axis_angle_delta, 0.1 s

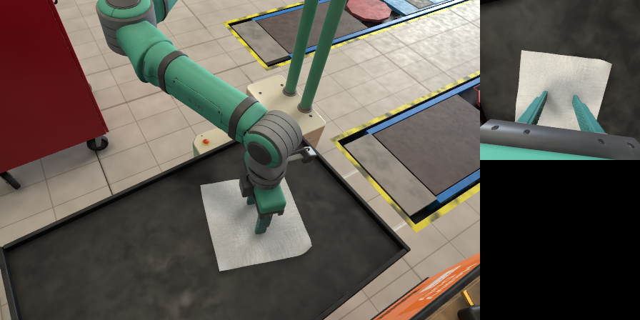R 284 658 925, 0 0 -100, 29 96 0, 64. Camera 509 898 1583, -33 -48 -81, -87 50 6

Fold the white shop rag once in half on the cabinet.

position: 0.2 0.0 -0.1; rotation: -0.81 -0.11 0.57 0.1; gripper: 5.9
